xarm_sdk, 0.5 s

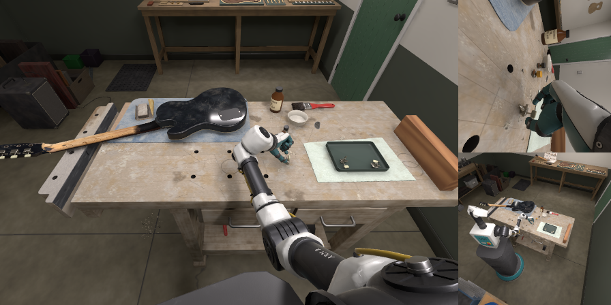R 514 -401 41, -34 -53 -78, 84 -54 0, 19, tips 15 24 124, 15 70 125, 6 45 72, -10 42 64, -22 40 58. Base. Head -18 48. Camera 67 -27 662, 64 -20 -74, -31 -95 0
arm.set_servo_cartesian([514.0, -401.0, 41.3, 179.9, 38.6, 57.1])
arm.set_gripper_position(167)
arm.move_thumb(14.9, 23.6, 123.9)
arm.move_index(15.0, 70.0, 124.9)
arm.move_middle(6.5, 45.0, 72.1)
arm.move_ring(-10.4, 41.8, 64.0)
arm.move_little(-21.9, 40.0, 57.8)
base.move(0.0, 0.0, 0.0)
head.move(-17.9, 47.9)

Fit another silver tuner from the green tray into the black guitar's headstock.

arm.set_servo_cartesian([503.7, -419.2, 54.2, 179.9, 4.6, 57.1])
arm.set_gripper_position(163)
arm.move_thumb(15.0, 23.5, 123.9)
arm.move_index(14.8, 69.9, 124.8)
arm.move_middle(6.5, 44.0, 73.1)
arm.move_ring(-10.4, 40.1, 65.7)
arm.move_little(-21.3, 38.9, 59.4)
